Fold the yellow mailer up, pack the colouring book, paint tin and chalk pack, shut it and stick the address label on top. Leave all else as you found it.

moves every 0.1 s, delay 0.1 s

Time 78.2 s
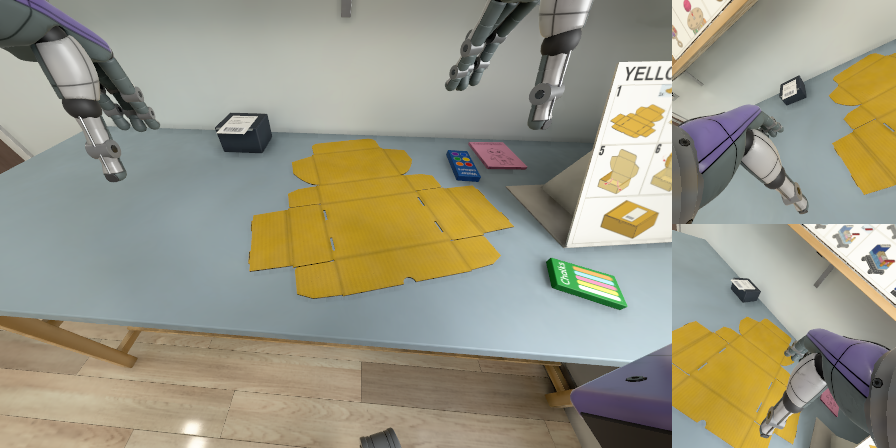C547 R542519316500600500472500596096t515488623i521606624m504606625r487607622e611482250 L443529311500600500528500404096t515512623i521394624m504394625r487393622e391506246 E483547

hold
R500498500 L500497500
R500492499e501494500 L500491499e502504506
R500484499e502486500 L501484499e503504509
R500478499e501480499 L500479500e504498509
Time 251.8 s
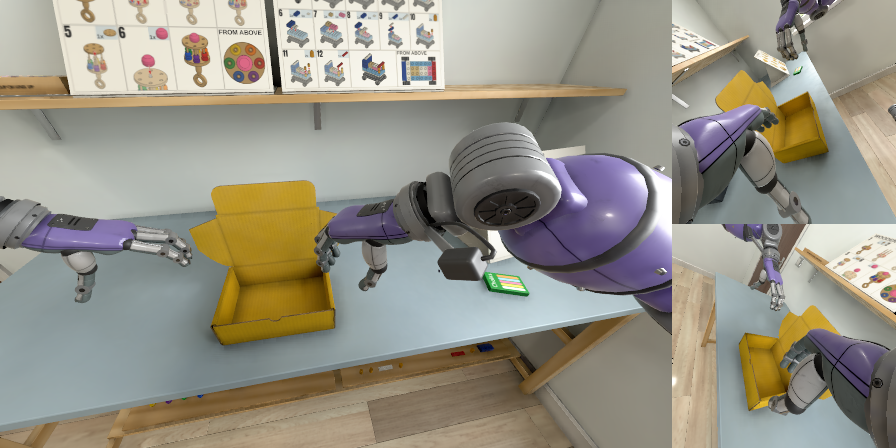C535 R502562307488599508412486546048t515516624i521578625m504578625r487579622e597548286 L416573313511599504412512454096t515527614i521380614m504376614r487378611e376537231 E494535

R461479475498484498500 L471495485499482500500t500499500i500499500m500501500
R461479475498484498500 L471495484499482501500t500494503i500503502m500503502
R463481476499485498500 L471496484498483501500t500502499i500499500m500501501r500501501
R478489486499491499500 L471496485498483501500
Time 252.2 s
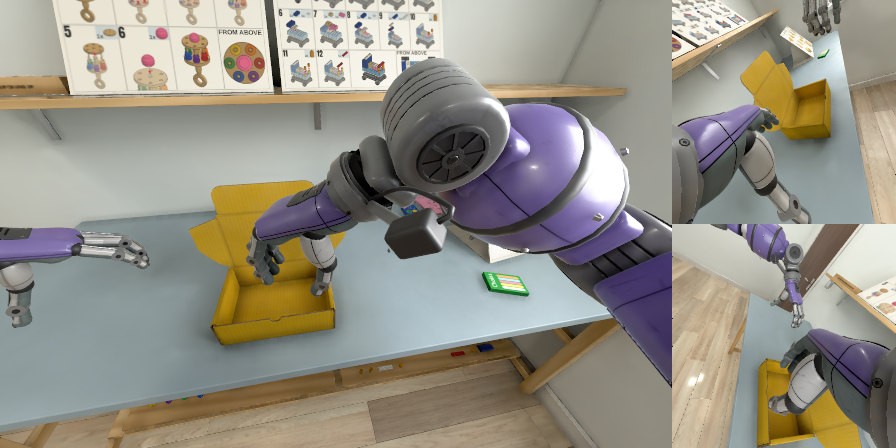C535 R484553296491600503403490524048t515516624i521578625m504578625r487579622e578543298 L403571306509599505428510431096t515525615i521380615m504379615r487378612e375532216 E494535

R493496495 L470496485499482501500
L472495485499482501500
L472495485498482501500m500499500e504493477
L471496485498483501500t500496502i500502501m500501500
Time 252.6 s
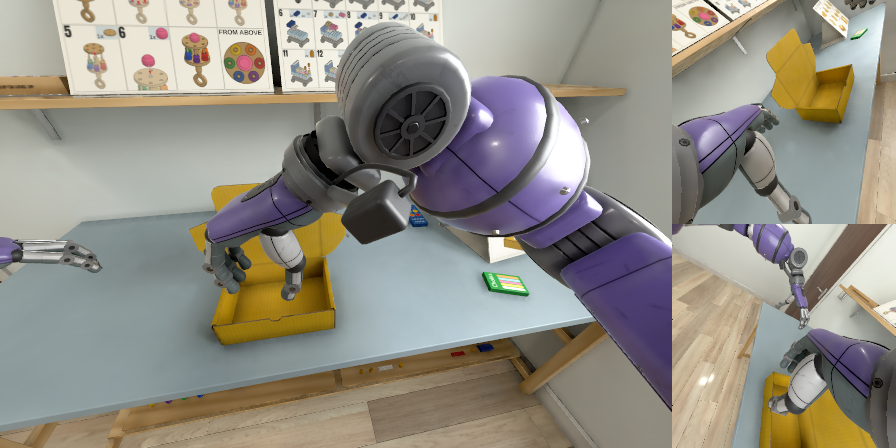C535 R479550292492600501402491516048t515516624i521578625m504578625r487579622e571540301 L389569299507600505449507414096t515527615i521380615m504380616r487379613e376526204 E494535

L470496485499483501500t500499501i500501501m500501501r500501501
L471497484499482501500t500497501m500501500
R500500500 L472496485499482501500t500494503i500503502m500501501
L471495485498482501500t500501500i501500500m500500501
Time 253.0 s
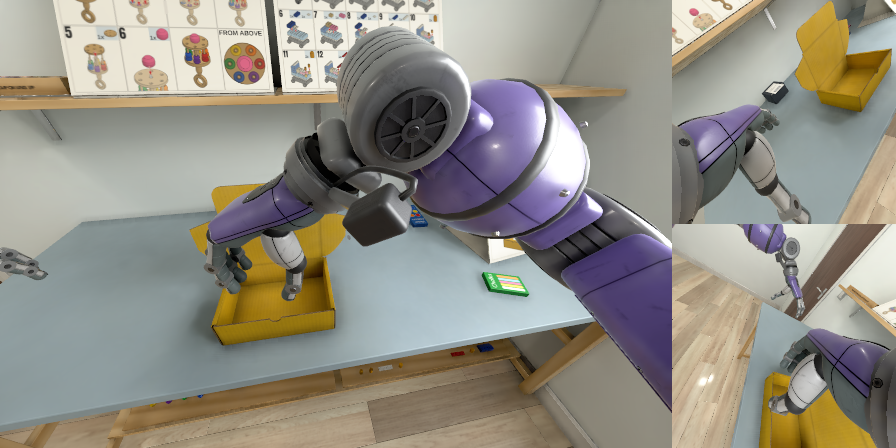C535 R479550292491600501402491516048t515516624i521578625m504578625r487579622e571541301 L376568292504600504474505403096t515525616i521381616m504380616r488380614e378523195 E494535

L470495485498482501500t500502499i500499500m500501501r500501500
L471496485499483501500i500499499
L471496484499482501500
L471496485498482501500
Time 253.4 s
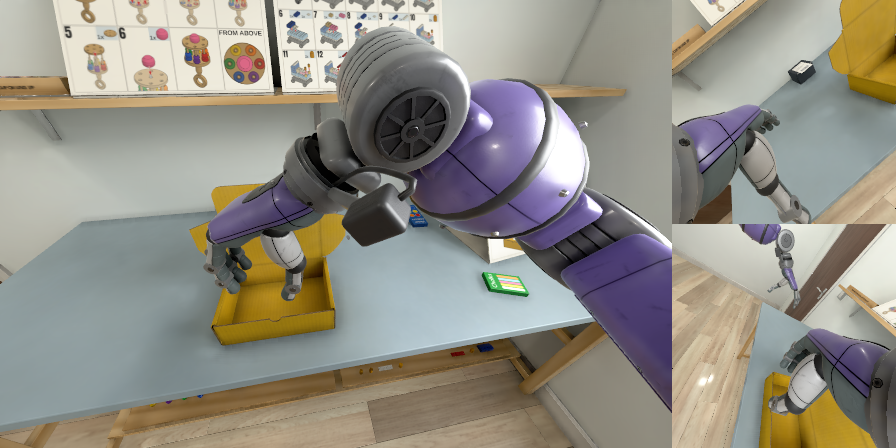C535 R479550292491600501402491516048t515516624i521578625m504578625r487579622e571541301 L363566286503600503502503400096t515524616i521381616m504381617r488381614e381519189 E494535

L470495485498482502500i500499500m500499500r500500501
L471496485498483502500t500496502i500501501m500501500
L473496486499484501500t500500501i500501501m500501501
L484497491500490500500
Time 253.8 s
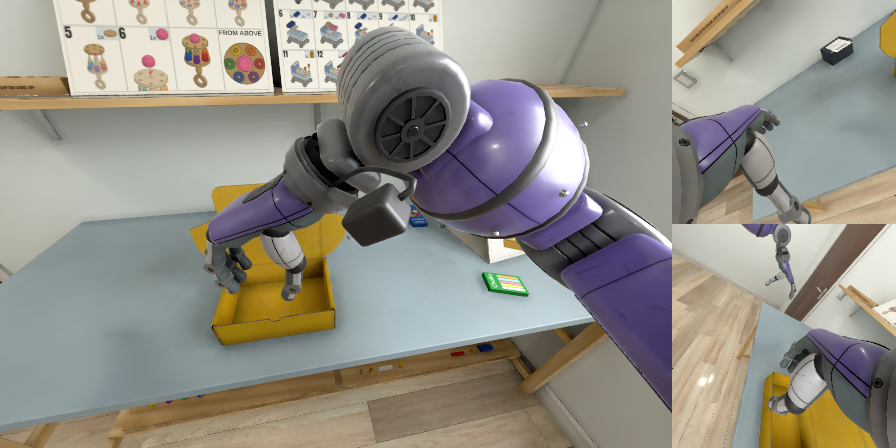C535 R479550292491600501402491516048t515516624i521578625m504578625r487579622e571541301 L350564279500600500529500404096t515524616i521381616m504381617r488381614e383515186 E494535

L494499497t500501499
hold
L501501500499500501500
L501500500
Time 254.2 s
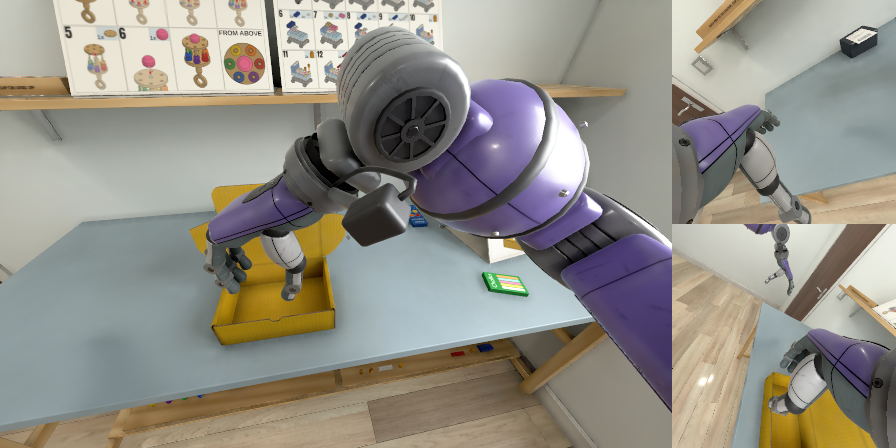C535 R479550292491600501402491516048t515516624i521578625m504578625r487579622e571541301 L346563277500600501537500407096t515524616i521382617m504382618r488381615e383514186 E494535

hold
R500501500 L500501500
R500505501e499506501 L499505500e500504501
R500512501e497517502 L500512500e501506502
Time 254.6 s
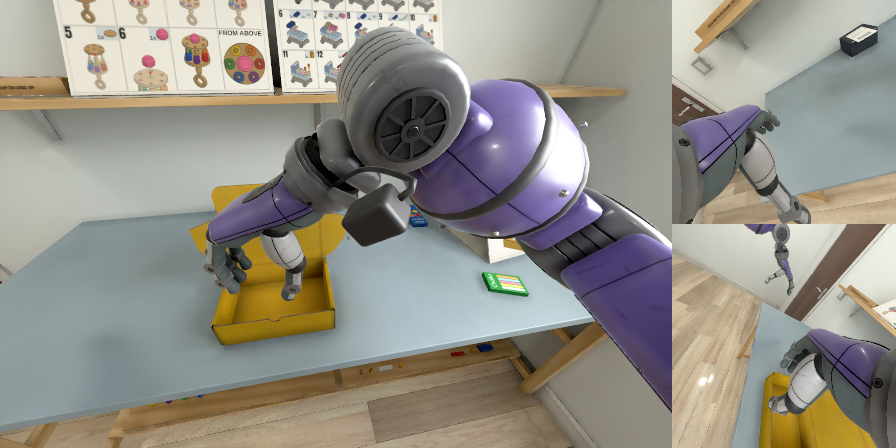C535 R479551292491600501402491516048t515516624i521578625m504578625r487579622e571541301 L346563276500600500537500407096t515524616i521382617m504382618r488381615e383514186 E494535

R500519500e495526503 L500519500e502507503
R500524500e495530503 L500524501500500500500e502510503
R500526500e496531503 L500526500e502513503
R499523500499500500500e496527503 L500523500e502514502
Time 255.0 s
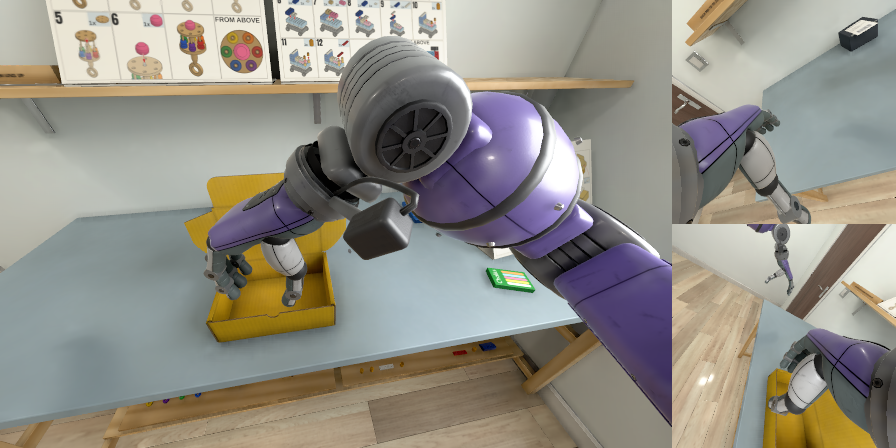C535 R479552291491600501402491516048t515516624i521578625m504578625r487579622e570545300 L346565275500600499537500407096t515524616i521382617m504382618r488381615e384511185 E494535

R500521500e496525503 L500521500e502515502
R500521500e497524503 L500521500e502516502
R500521500e497524503 L500521500e502516502
R500519500501500500500e496524504 L500520500e502516502
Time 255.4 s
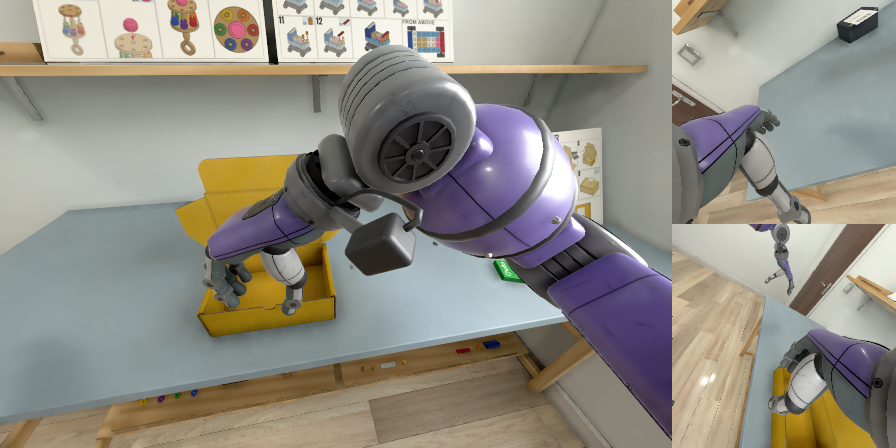C535 R479553289491600500402491516048t515516624i521578625m504578625r487579622e569547299 L346566273500600499537500407096t515524616i521382617m504382618r488381615e386508184 E494535

R500515500e495521505 L500516500e503516501
R500510500e494515505 L500509500e503513500
R500503499e496507503 Le502505499
L500500499
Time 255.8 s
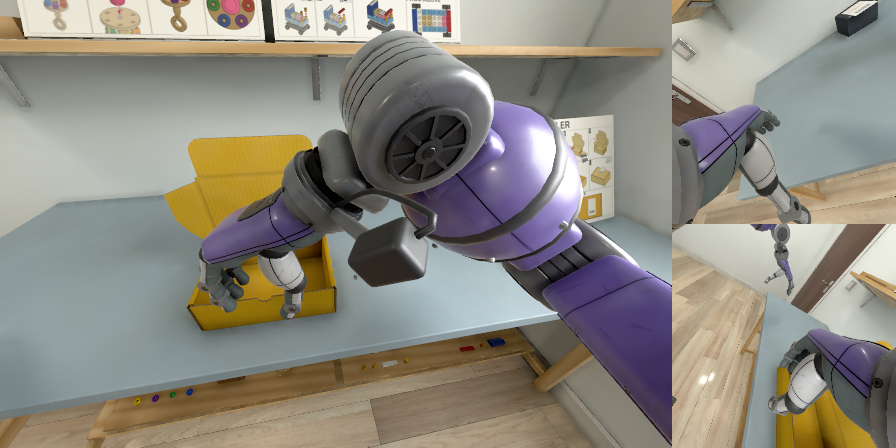C535 R479551287491600501402491516048t515516624i521578625m504578625r487579622e567548299 L347564271500600500537500407096t515524616i521382617m504382618r488381615e387506182 E494535

hold
hold
hold
R499504504502501507500
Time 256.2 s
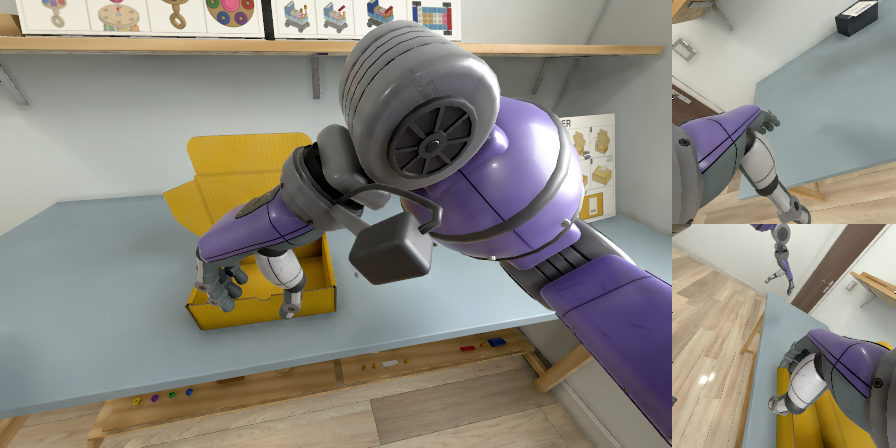C535 R479551287491600501402491516048t515516624i521578625m504578625r487579622e566548299 L347563271500600500537500407096t515524616i521382617m504382618r488381615e387506182 E494535

R498507507503502513500
R497508508503502515500
R496508508503502516500
R497509508503502516500
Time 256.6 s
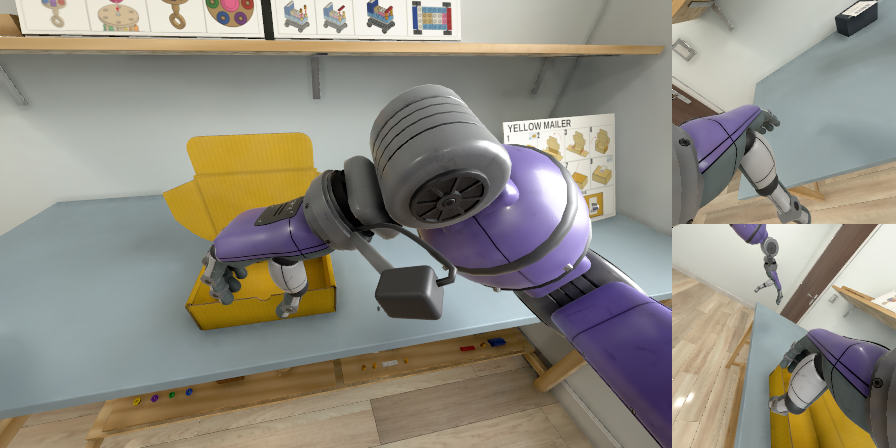C535 R477553290473596506406473518048t515516624i521578625m504578625r487579622e572556296 L347564271500600500537500407096t515524616i521382617m504382618r488381615e387506182 E494535

R497509508503502516500
R497509508504502516500
R497509508504502516500
R497509508503502515500
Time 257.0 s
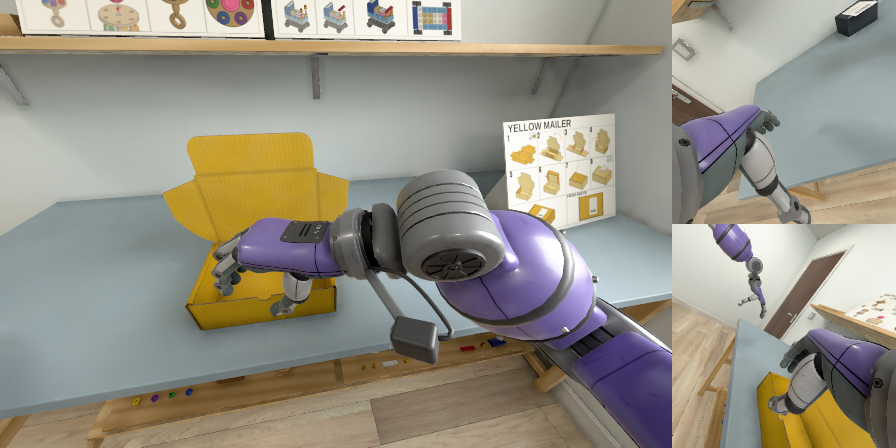C535 R475556293451586512416450518048t515516624i521578625m504578625r487579622e579569286 L347564271500600500537500407096t515524616i521382617m504382618r488381615e387506182 E494535

R497509508503502514500
R498506505502502509500
hold
hold
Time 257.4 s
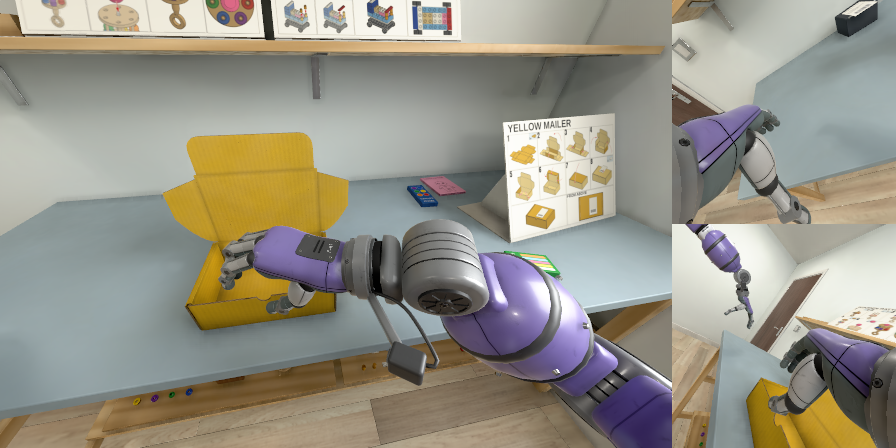C535 R474559296438577516426436519048t515516624i521578625m504578625r487579622e583579277 L347563271500600500537500407096t515524616i521382617m504382618r488381615e387506182 E494535

hold
B500498498
B500496495
B499492491
B498489488
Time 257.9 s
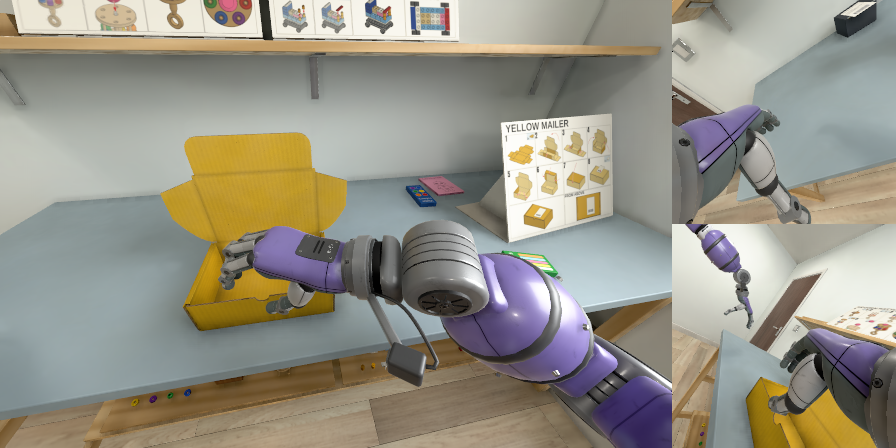C535 R474559296438577516425436519048t515516624i521578625m504578625r487579622e583579277 L347564271500600500537500407096t515524616i521382617m504382618r488381615e387506182 E494535

B498486485
B497483481
B497480478
B497477475
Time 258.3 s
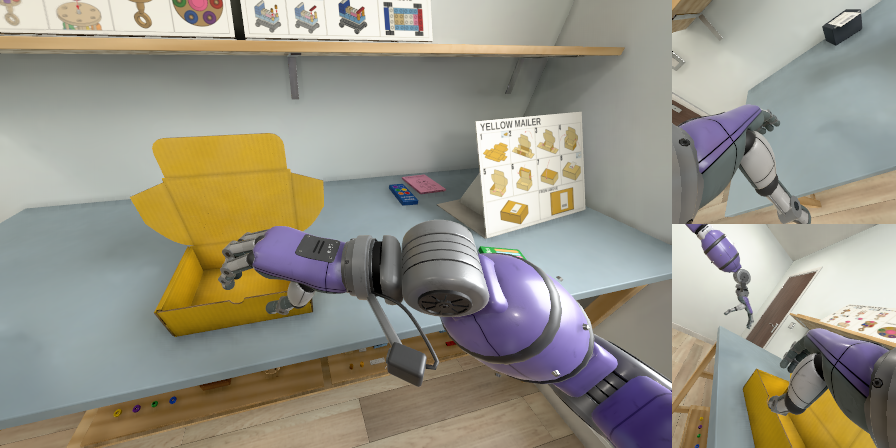C535 R474559296438577516425436519048t515516624i521578625m504578625r487579621e583579277 L347564271500600499537500407096t515524616i521382617m504382618r488381615e387506182 E494535

B496475473
B495473470
B495471468
B495469465
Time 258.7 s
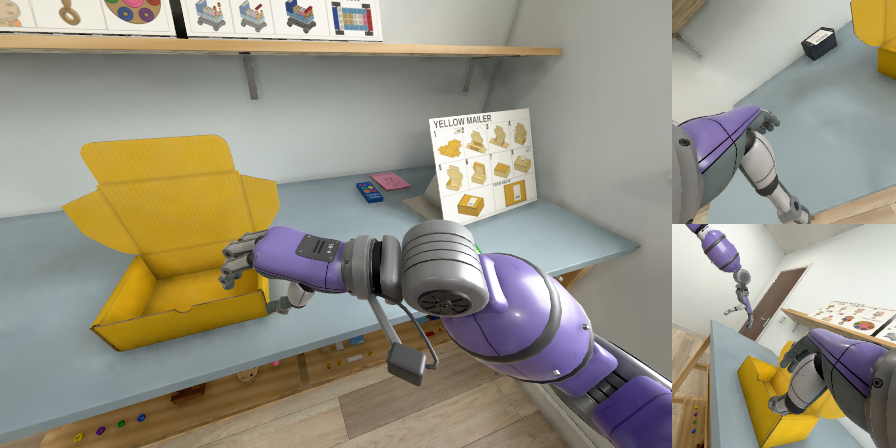C535 R474559296438577516425436519048t515516624i521578625m504578625r487579622e583579277 L347564271500600499537500407096t515524616i521382617m504382618r488381615e387506182 E494535

B495467463
B494465462
B494464460
B493463458
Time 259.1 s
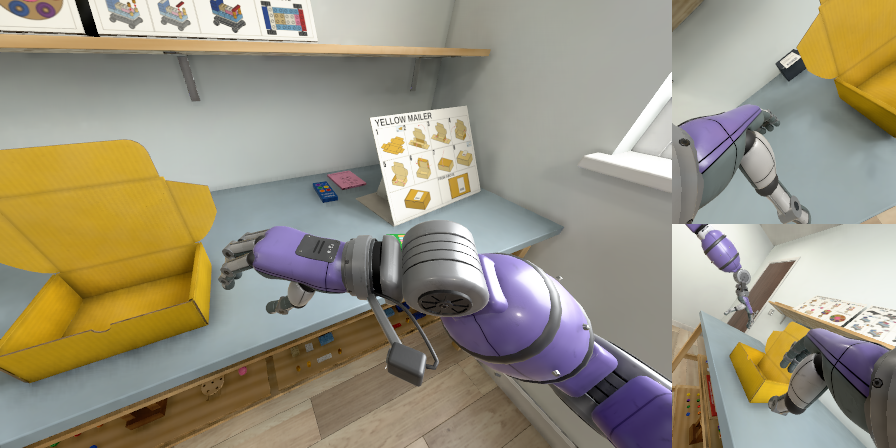C535 R474559296438577516425436519048t515516624i521578625m504578625r487579621e583579277 L347564271500600499537499407096t515524616i521382617m504382618r488381615e387506182 E494535

B493462458
B493461458
B494461457
B494461456
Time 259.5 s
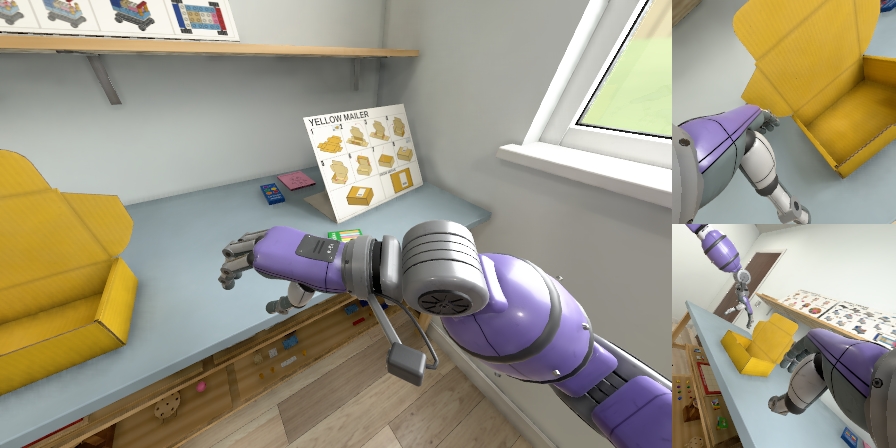C535 R474559296438577516425436519048t515516624i521578625m504578625r487579622e583579277 L347564271500600499537499407096t515524616i521382617m504382618r488381615e387506182 E494535

B493462457
B493462458
R500500499 L500499499501500500500 B494463460
B494464460
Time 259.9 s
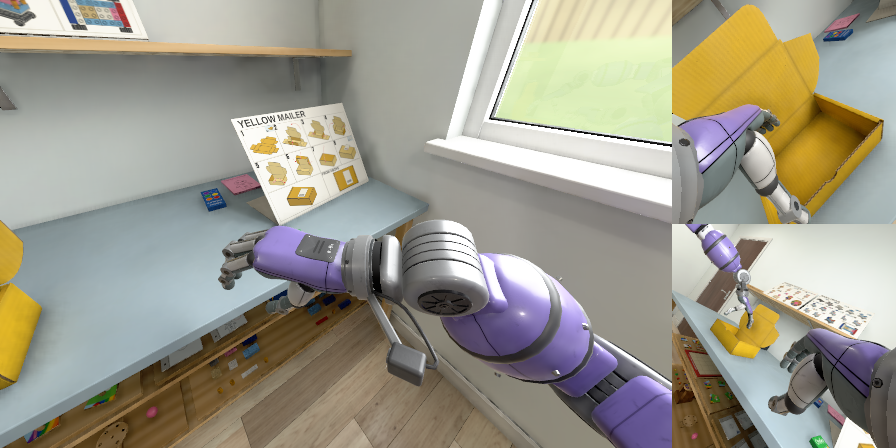C535 R474559296438577516425436519048t515516624i521578625m504578625r487579622e583579277 L347563271500600499537500407096t515524616i521382617m504382618r488381615e387506182 E494535

B494466462
B494467464
B495468465
L501500500 B495471468
